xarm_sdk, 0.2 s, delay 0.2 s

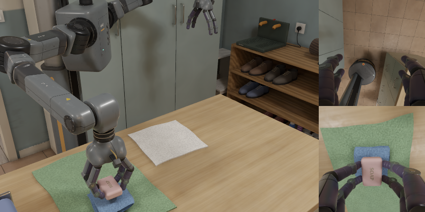R 355 -786 70, 0 0 -100, -77 -64 0, 48, tips 22 -33 176, 22 34 176, -22 34 175, -22 -34 176. L 586 391 258, 0 0 -100, 76 -65 0, 151, tips 22 88 176, 22 -88 176, -22 -88 176, -22 88 176. Camera 628 -1549 759, -13 88 -46, 99 15 -1
right.set_servo_cartesian([355.2, -785.7, 69.6, -179.9, 0.2, -50.3])
right.set_gripper_position(270)
right.move_thumb(22.1, -33.5, 175.6)
right.move_index(22.1, 33.9, 175.7)
right.move_middle(-22.1, 33.7, 175.4)
right.move_ring(-22.1, -33.6, 175.5)
left.set_servo_cartesian([586.1, 391.4, 257.7, -180.0, 0.2, 49.8])
left.set_gripper_position(850)
left.move_thumb(22.1, 87.6, 175.9)
left.move_index(22.1, -87.6, 175.9)
left.move_middle(-22.1, -87.6, 175.9)
left.move_ring(-22.1, 87.7, 175.9)

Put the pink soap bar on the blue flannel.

right.set_servo_cartesian([351.1, -793.0, 49.2, -179.9, 0.2, -50.3])
right.set_gripper_position(186)
right.move_thumb(22.1, -18.3, 171.2)
right.move_index(22.1, 10.1, 168.5)
right.move_middle(-22.1, 10.0, 168.2)
right.move_ring(-22.1, -10.6, 168.3)
left.set_servo_cartesian([586.1, 391.7, 257.6, -180.0, 0.2, 49.8])
